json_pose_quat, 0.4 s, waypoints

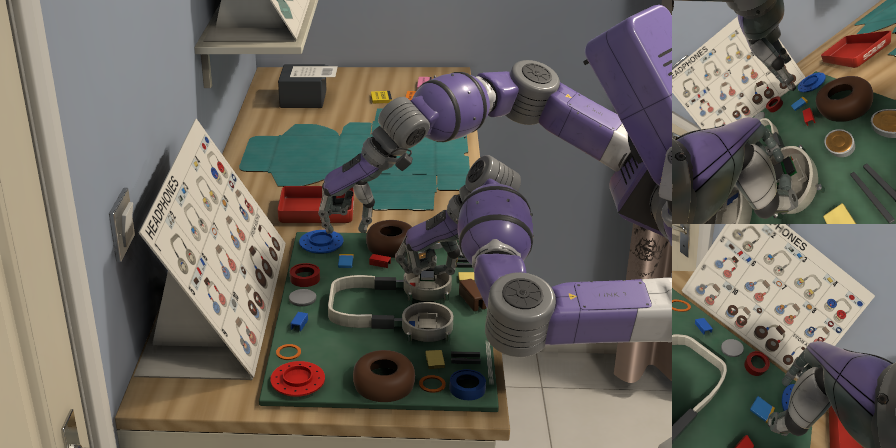R 667 -143 89, 0 0 -100, 100 6 0, 28, tips 15 17 124, 15 76 126, 6 44 74, -10 40 66. L 519 -58 37, 0 0 -100, -100 0 0, 11, tips 18 -28 106, 18 -65 108, 6 -44 65, -10 -41 58. Base. Camera 537 1467 988, 8 -87 -48, -100 -8 -3
{"right": {"position": [0.667, -0.143, 0.089], "rotation": [0.000, 0.687, 0.726, 0.001], "gripper": 0.028, "thumb": [0.015, 0.017, 0.124], "index": [0.015, 0.076, 0.126], "middle": [0.006, 0.044, 0.074], "ring": [-0.010, 0.040, 0.066]}, "left": {"position": [0.519, -0.058, 0.037], "rotation": [0.000, -0.708, 0.706, 0.000], "gripper": 0.011, "thumb": [0.018, -0.028, 0.106], "index": [0.018, -0.065, 0.108], "middle": [0.006, -0.044, 0.065], "ring": [-0.010, -0.041, 0.058]}, "base": [0.000, 0.000, 0.000]}

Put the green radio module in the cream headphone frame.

{"right": {"index": [0.015, 0.076, 0.125], "middle": [0.006, 0.043, 0.074], "ring": [-0.009, 0.040, 0.066]}, "left": {"position": [0.520, -0.059, 0.034], "rotation": [0.000, -0.707, 0.707, 0.000], "gripper": 0.000, "thumb": [0.018, -0.030, 0.105], "index": [0.018, -0.062, 0.107]}}
